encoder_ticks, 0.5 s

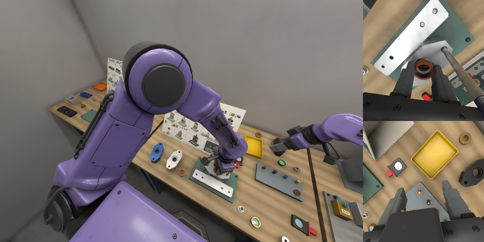R joints 123 43 48 91 -38 -65 -11, 585 -200 182, 17 30 -94, 87 -50 0, 66. L joints 144 -14 35 109 -8 -40 8, 393 -2 92, 0 0 -100, 81 58 0, 32. Torso joints 786. Base. Camera 119 39 652, 59 33 -73, 49 -87 0
3451,2540,2599,3083,1619,1304,1919,66,3681,1887,2448,3291,1953,1589,2135,32,786,0,0,2048

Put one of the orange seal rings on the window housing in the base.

3449,2539,2599,3082,1619,1305,1918,66,3658,1885,2443,3286,1925,1604,2148,20,787,0,0,2048
